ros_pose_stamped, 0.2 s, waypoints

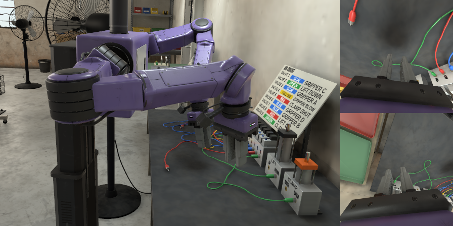R 427 -360 213, 14 14 -98, -70 72 0, 23. L 369 11 92, 20 -21 -96, 73 69 0, 23. Base. Camera 305 -1079 541, -6 95 -30, 100 8 5
right_pose: {position: {x: 0.4268, y: -0.3595, z: 0.2132}, orientation: {x: -0.375, y: 0.922, z: 0.038, w: 0.091}}
right_gripper: {position: 0.0231}
left_pose: {position: {x: 0.3694, y: 0.0108, z: 0.0915}, orientation: {x: 0.392, y: 0.909, z: -0.057, w: 0.133}}
left_gripper: {position: 0.0231}
base: {forward: 0.0000, left: 0.0000, turn_left: 0.000}

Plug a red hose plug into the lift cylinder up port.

right_pose: {position: {x: 0.4265, y: -0.3598, z: 0.2131}, orientation: {x: -0.373, y: 0.923, z: 0.038, w: 0.091}}
left_pose: {position: {x: 0.2970, y: -0.0172, z: 0.0782}, orientation: {x: 0.528, y: 0.837, z: -0.076, w: 0.122}}
base: {forward: 0.0002, left: 0.0000, turn_left: -0.001}
